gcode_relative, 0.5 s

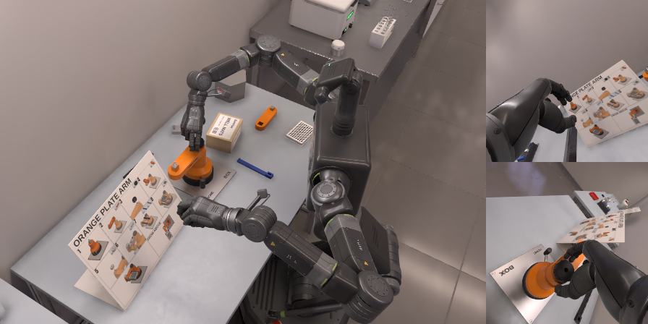R 484 -106 188, 0 -1 -100, 1 100 -1, 60, tips 15 9 124, 23 84 126, 6 84 125, -10 40 66, -21 39 59. L 400 369 372, 51 -14 -85, -82 22 -53, 30, tips 15 -24 124, 24 -69 126, 6 -69 125, -10 -40 66, -22 -40 59. Base. Camera 222 1128 1423, 5 -69 -73, -99 -14 7

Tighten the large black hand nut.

T1 G91 G1 X-0.1 Y0.2 Z-0.8 A0.4 B0.1 C56.3 S60.2
T2 G91 G1 X0.8 Y0.6 Z-0.5
